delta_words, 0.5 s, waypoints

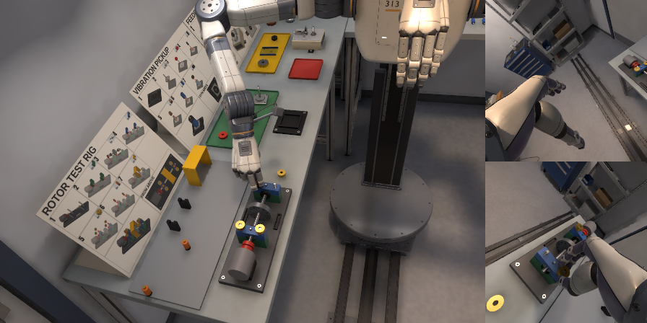R -97 853 717, 0 100 0, 4 0 -100, 14, tips 15 30 124, 25 58 125, 7 62 126, -9 41 58, -21 40 53. L 237 462 640, 0 100 0, 31 0 95, 96, tips 15 12 123, 21 -106 124, 4 -106 125, -13 -107 122, -28 -104 102. Base. Camera 948, -12 73 68, 99 16 0

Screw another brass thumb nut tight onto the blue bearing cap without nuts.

R left 1 cw 30 close 14t504529488i496486494m498483491r499501499l500501499 L left 1 B500500500
